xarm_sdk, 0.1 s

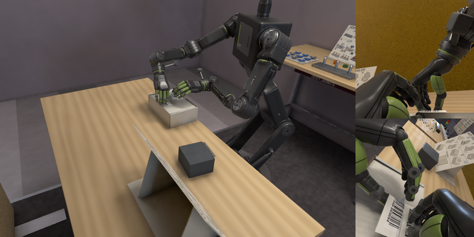R 532 73 97, 3 1 -100, -16 99 1, 7, tips 15 38 123, 20 58 124, 4 61 125, -12 62 122, -28 64 109. L 469 69 137, 85 -1 -53, -44 -57 -69, 19, tips 14 -28 124, 21 -63 125, 5 -62 125, -13 -64 123, -28 -63 110. Base. Camera 677 1245 729, -16 -83 -53, -99 17 3
right.set_servo_cartesian([532.0, 73.0, 97.2, 179.5, 1.7, -170.8])
right.set_gripper_position(61)
right.move_thumb(14.6, 37.9, 122.9)
right.move_index(20.5, 58.1, 124.2)
right.move_middle(3.9, 61.5, 125.0)
right.move_ring(-12.3, 61.6, 121.8)
right.move_little(-27.5, 63.8, 109.1)
left.set_servo_cartesian([469.3, 68.9, 137.3, -127.6, -29.5, -70.2])
left.set_gripper_position(171)
left.move_thumb(14.4, -27.9, 124.3)
left.move_index(20.9, -62.7, 125.0)
left.move_middle(4.5, -61.8, 124.9)
left.move_ring(-13.1, -63.5, 122.5)
left.move_little(-28.5, -62.5, 109.9)
base.move(0.0, 0.0, 0.0)

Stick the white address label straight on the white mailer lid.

right.set_servo_cartesian([526.7, 69.5, 90.9, 179.8, 1.2, -170.7])
right.set_gripper_position(76)
right.move_thumb(15.6, 35.9, 123.9)
right.move_index(20.6, 59.5, 124.8)
right.move_middle(4.5, 60.5, 124.5)
right.move_ring(-12.2, 62.0, 121.8)
right.move_little(-27.6, 64.2, 109.1)
left.set_servo_cartesian([464.4, 67.1, 132.4, -121.5, -29.2, -73.2])
left.set_gripper_position(255)
left.move_thumb(15.5, -21.2, 123.3)
left.move_index(20.9, -64.9, 125.1)
left.move_middle(4.5, -65.0, 125.7)
left.move_ring(-12.5, -66.2, 122.0)
left.move_little(-27.5, -67.5, 108.9)
base.move(-0.1, 0.0, 0.0)
